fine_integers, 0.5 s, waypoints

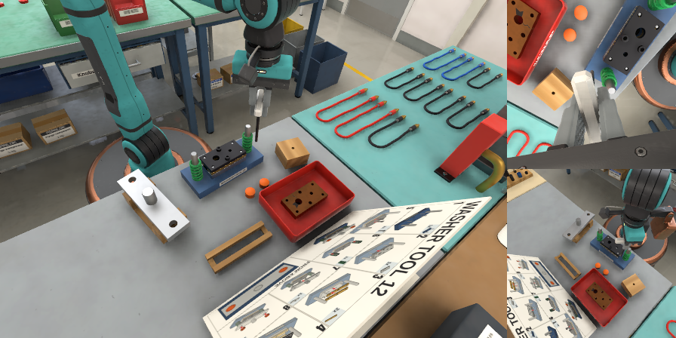R 503 215 199, 0 1 -100, -62 -79 -1, 15. Camera 892 -63 575, -51 37 -77, 52 85 6
50330,21523,19918,-29631,10197,-3,1528

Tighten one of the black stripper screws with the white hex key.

49559,17354,19963,-31070,4326,-52,0
